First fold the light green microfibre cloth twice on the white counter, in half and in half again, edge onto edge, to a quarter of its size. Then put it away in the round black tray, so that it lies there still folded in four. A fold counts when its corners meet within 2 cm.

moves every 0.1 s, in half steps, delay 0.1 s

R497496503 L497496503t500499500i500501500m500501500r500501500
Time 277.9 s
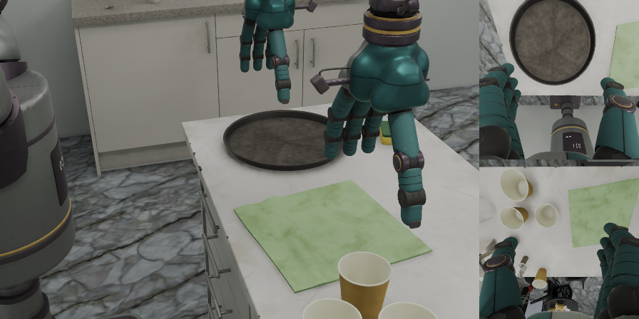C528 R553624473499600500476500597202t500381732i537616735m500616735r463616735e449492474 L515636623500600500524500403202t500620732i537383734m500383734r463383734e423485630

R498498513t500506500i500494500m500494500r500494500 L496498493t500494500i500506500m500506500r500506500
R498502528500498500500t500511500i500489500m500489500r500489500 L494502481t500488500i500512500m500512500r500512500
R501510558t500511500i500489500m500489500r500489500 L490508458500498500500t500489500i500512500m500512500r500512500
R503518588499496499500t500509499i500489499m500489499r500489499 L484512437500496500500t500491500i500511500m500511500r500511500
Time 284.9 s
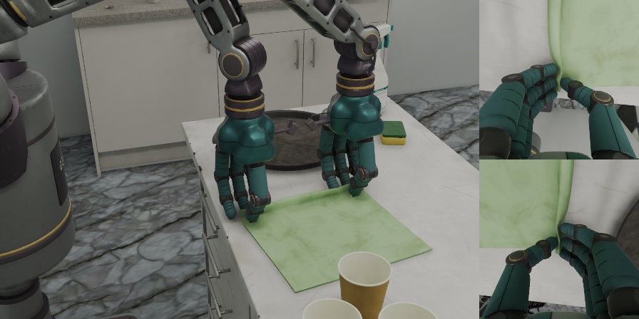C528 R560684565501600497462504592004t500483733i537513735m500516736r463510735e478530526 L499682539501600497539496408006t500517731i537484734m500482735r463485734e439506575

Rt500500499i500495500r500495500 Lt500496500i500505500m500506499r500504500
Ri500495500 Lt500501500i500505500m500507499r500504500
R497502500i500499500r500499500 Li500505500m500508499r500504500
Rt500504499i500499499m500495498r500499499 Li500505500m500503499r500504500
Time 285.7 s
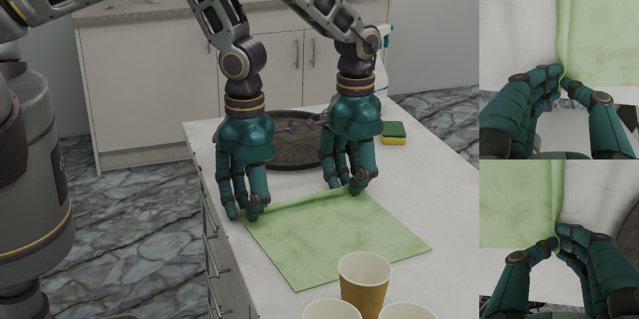C528 R560683565501600497462504592003t500484731i537507733m500515735r463502733e477530526 L499682540501600497539497408005t500518732i537494735m500484736r463493734e438505575

R494434508 L494434505t500491497i500503498m500509497r500502499
R494416511t500508497 L492416509
R492414512 L491414514
R491418516 L492420518
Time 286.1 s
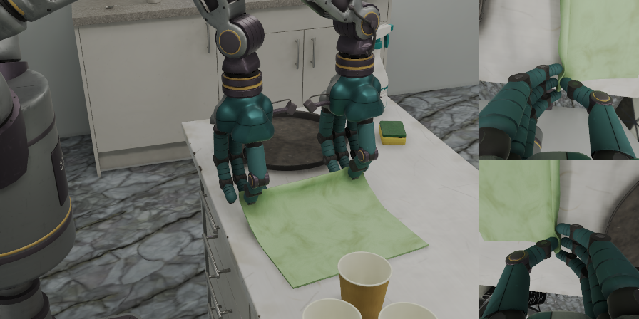C528 R559668566502600497462503592003t500484731i537506733m500515735r463502733e474520524 L498667541502600496539496408003t500516731i537495733m500485736r463495733e431495579

R489424523 L490426522e478464536
R489444526 L490446525
R489468526 L487470528
R492488518 L489490518
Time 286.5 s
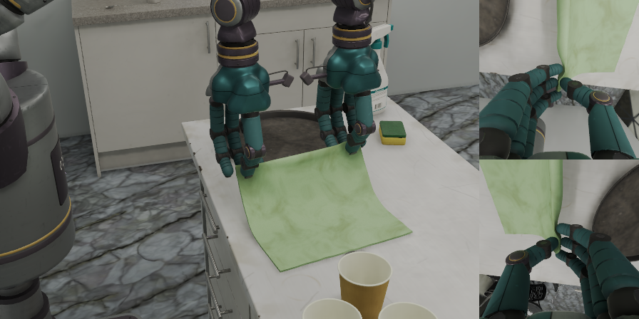C528 R557657571502600497462503592003t500484731i537506733m500516735r463502733e471514525 L496656546502600497538496408003t500516731i537496733m500485736r463495733e426487585

hold
L499496501
hold
hold
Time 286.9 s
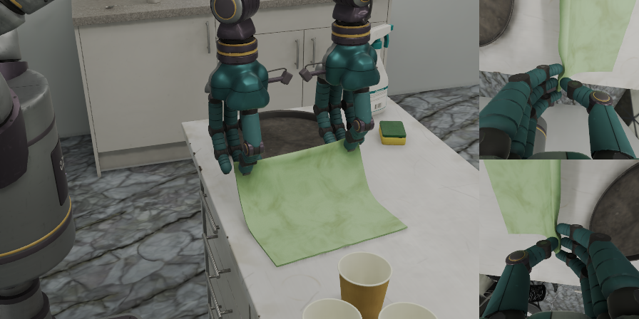C528 R557657572501600497462503592003t500484731i537506733m500516735r463502733e471514526 L496656547501600497539497408003t500516731i537496733m500485736r463495733e426487586

hold
R497496503
R496496504
hold
hold
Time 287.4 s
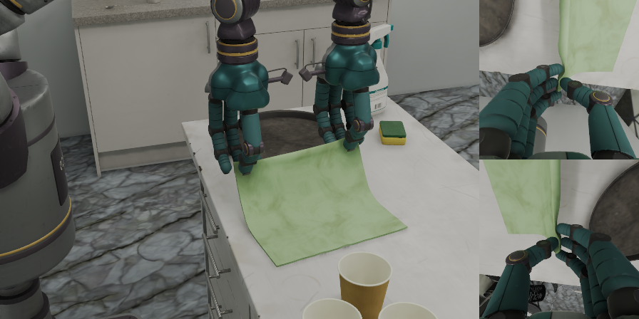C528 R557657572501600497462503592003t500484731i537506733m500516735r463502733e471514526 L496656547501600497539497408003t500516731i537496733m500485736r463495733e426487585

hold
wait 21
R502500490 L503500492
R509504474503498500500 L511506477503500500500
R518518451 L521518454
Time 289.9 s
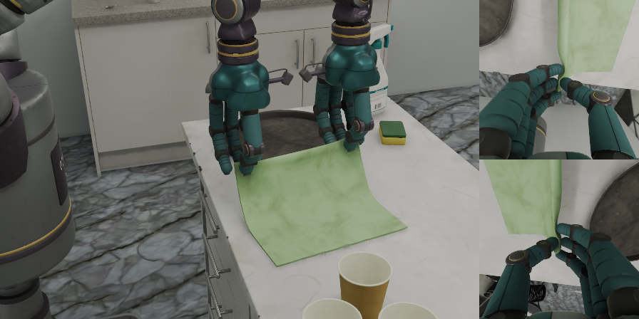C528 R558658570501600497461503592003t500484731i537506733m500516735r463502733e471515524 L497656545501600497539497408003t500516731i537496733m500485736r463495733e427489583

R525530435504500502500 L528532438504500502500
R527544428504500502500 L531542430
R530548428 L531548427501500499500
R527550431 L527552431500500497500
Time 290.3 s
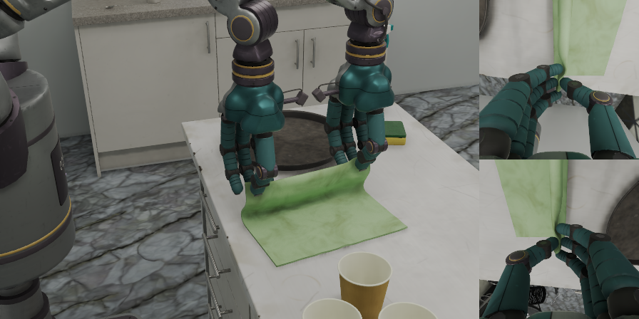C528 R564666556500600500461500592003t500484731i537506733m500516736r463502733e475522516 L504665531499600500539501408003t500516731i537496733m500485736r463495733e434501571

R525552435 L524554433
R524552436m500492497 L524554436
R522550440 L522550440e526570463
R518534454 L518536454e521554479
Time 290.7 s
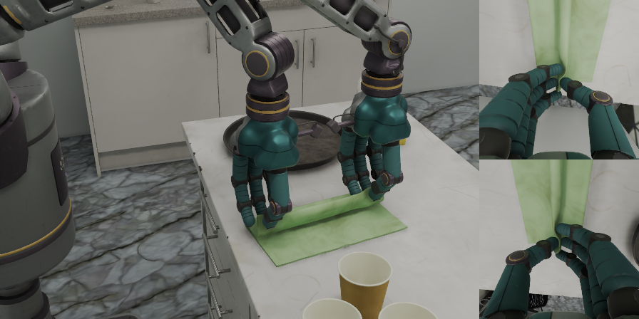C528 R570678542499600500461500592003t500485731i537506733m500516736r463502733e479532510 L509677517498600501539502408003t500516731i537496733m500485736r463495733e439515561

R512518471 L512518471e517536495
R503502489 L505502488e512518505
R497496497499500499500
hold
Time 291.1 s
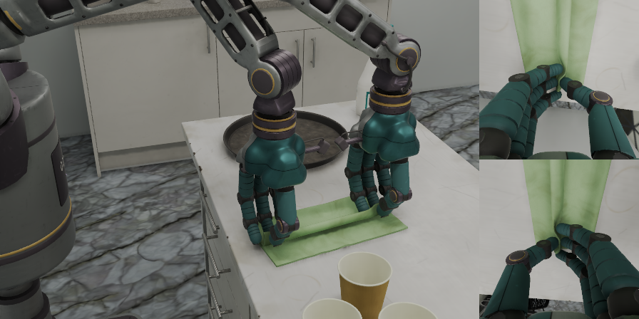C528 R571681538500600500461500592003t500485731i537506733m500516736r463502733e480534508 L511679513499600500539501408003t500516731i537496733m500485736r463495733e440519560

hold
L499498501
hold
hold
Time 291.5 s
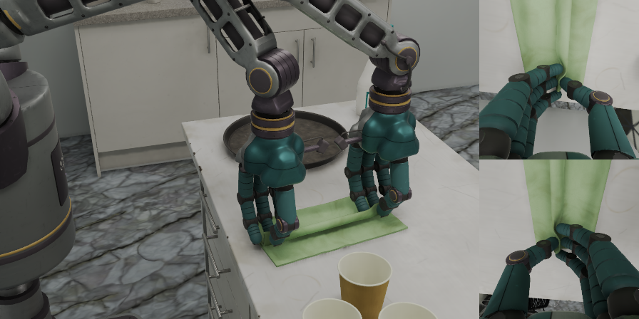C528 R571681538500600500461500592003t500485731i537506733m500516736r463502733e480534508 L511680513500600500539500408003t500516731i537496733m500485736r463495733e440519560

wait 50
L497496500
R499496499 L499496499
R499496496 L500496494
R500496494 L502496493
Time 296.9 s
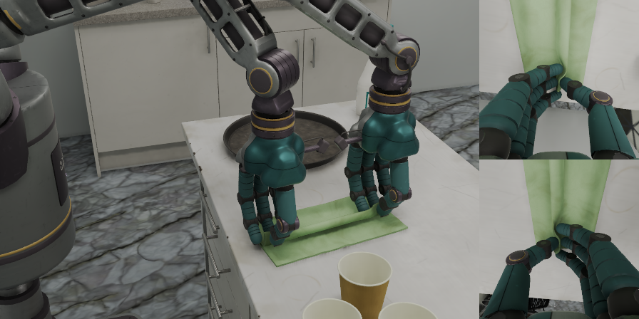C528 R572681538500600500461500592003t500485731i537506733m500516736r463502733e480535508 L511679512500600500539500408003t500516731i537496733m500485736r463495733e440519560

R499494496 L499498493
R499494499 L499496496e511516506
R497496500 Le511512509
hold
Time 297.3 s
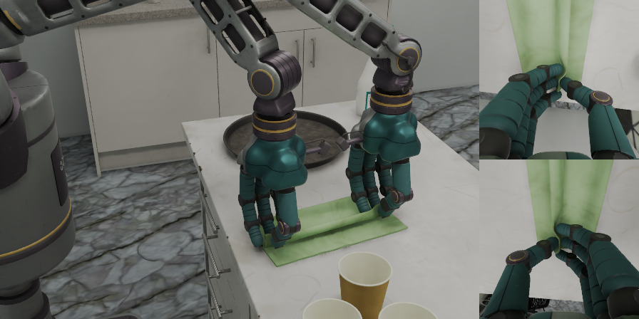C528 R572681537500600500461500592003t500485731i537506733m500516736r463502733e480535508 L512680511500600500539500408003t500516731i537496733m500485736r463495733e441520560

hold
hold
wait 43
Rt500500498i500506501m500498498r500507501 Lt500499498i500493501m500502498r500493501
Rt500486500i500519502m500511499r500523502 Lt500513500i500482501m500489499r500482501
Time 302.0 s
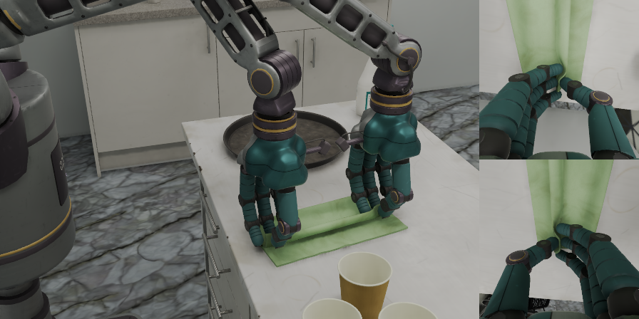C528 R572681537500600500461500592004t500485731i537507733m500516736r463503733e480535508 L512679511500600500539500408004t500516731i537495733m500484736r463494733e441520560

Rt500476501i500521501m500521499r500530502 Lt500524501i500475501m500484499r500473501
Rt500475501i500526501m500518500r500521500 Lt500525501i500481500m500481499r500480500
Rt500484500m500514500r500518500 Lt500516501i500480501m500485500r500482501
Rt500493500m500506500 Lt500507500
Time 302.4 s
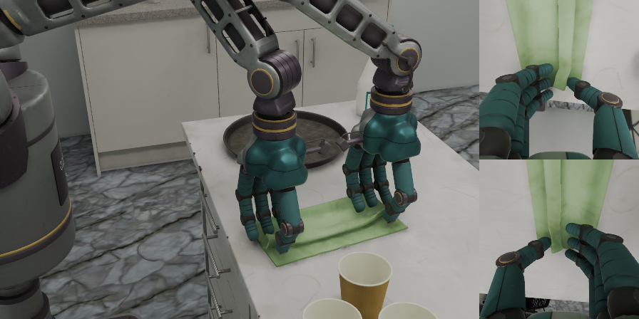C528 R572681537500600500461500592044t500463732i537532734m500534735r463529734e480535508 L512679511500600500539500408042t500538732i537472734m500468734r463470734e441520560

Ri500504500
Lr500497500
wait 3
R497494500 L499498501
R503494489 L502498490
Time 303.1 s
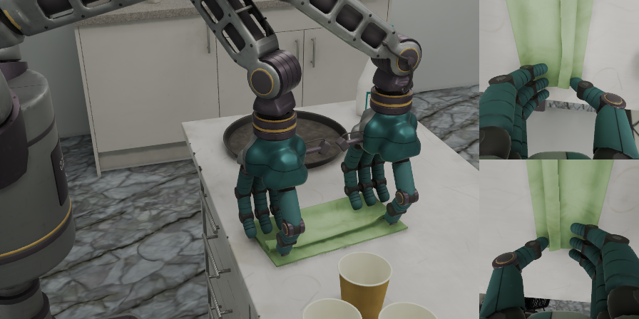C528 R572681537500600500461500592052t500459732i537538735m500539735r463538735e480535508 L512679511500600500539500408052t500542732i537461735m500462734r463461735e441520560

R509496474 L507496475e512532492
R515498454 L515496454e516546488
R520498445 L522496443e522558491
R521496449 L520498447e522556494
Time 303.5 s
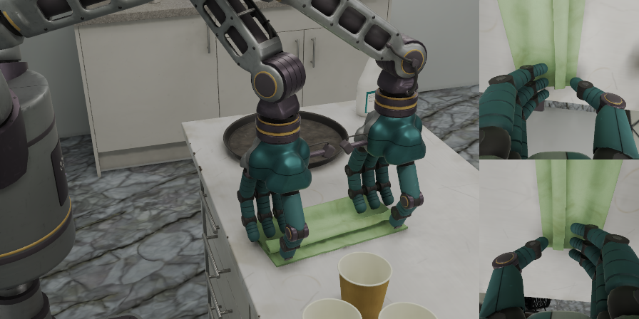C528 R575681530500600500461500592052t500459732i537538735m500539735r463538735e481537504 L514679504500600500539500408052t500542732i537461735m500462734r463461735e443527558

R514492461 L515494463e517546493
R507468481 L507468481e506512498
R502438493499502499500 L499436496e501480516
R496420504499516499500 L483414526e493440541
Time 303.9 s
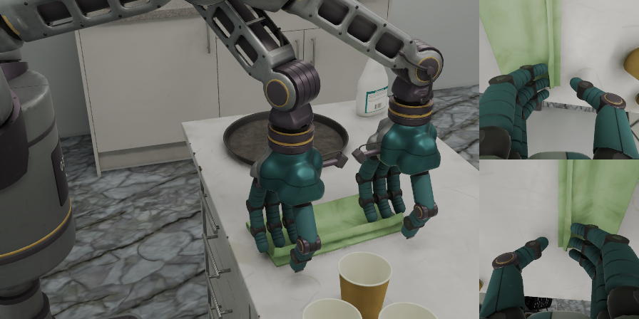C528 R578678523500600501461499592052t500459732i537538735m500539735r463538735e480536501 L518676497499600501539501408052t500542732i537461735m500462734r463461735e444528558

R492422512500532500500 L467416559e487420557
R492444521499552501500 L451436586e485416567
R494462527499568501500 L446458602e483426571
R491480529499574501500 L443474610e483436571
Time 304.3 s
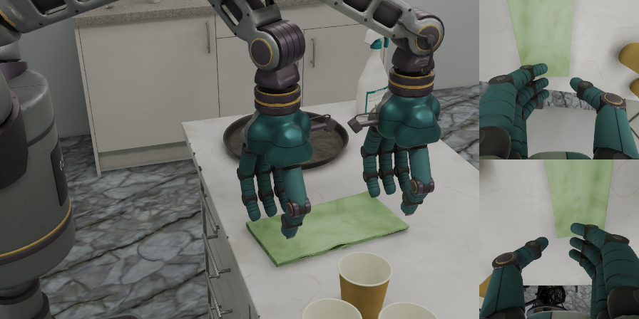C528 R577664525500600500488500599052t500459732i537538735m500539735r463538735e478528504 L511662509502600499538499408052t500542732i537461735m500462734r463461735e439508572

R490484531500574500500 L441474611e482444570
R488484532500574500500 L440470610e479446570
R485486532500574500500 L438472611e478452568
R487492533500572500500 L438472608e476456567
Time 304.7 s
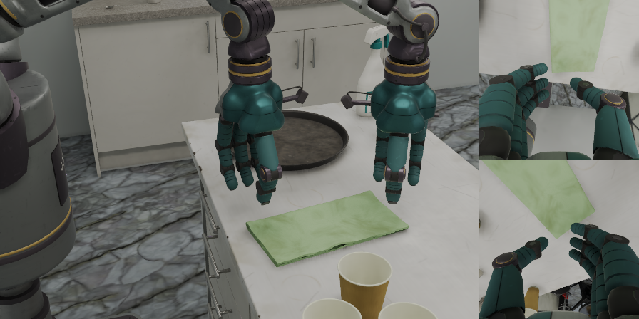C528 R576662531500600500542500591052t500459732i537539735m500539735r463538735e476524512 L499657531502600498538498408052t500542732i537461735m500462734r463461735e431493587

R488498532501572501500 L440474610e473460566
R488506535498570504500 L443474610e471462566
R489514536497564505500 L441474611e469464568
R491518535495548507500 L440476610e468466566
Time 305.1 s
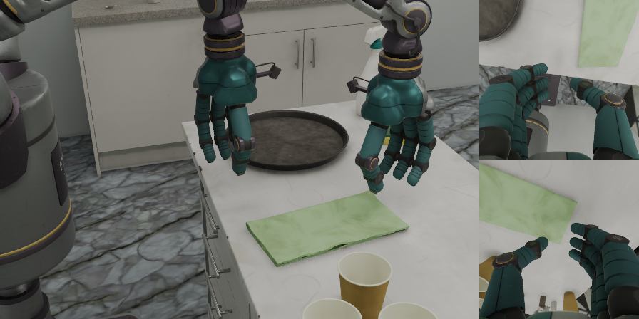C528 R574663538498600499582502557052t500459732i537539735m500539735r463538735e477525520 L487652554502600498539498408052t500542732i537461735m500462734r463461735e422481602

R492520524494532508500 L440480613e466470565
R494512514497514505500 L441484611e465476566
L440486610e465480566
L438486611e464480564
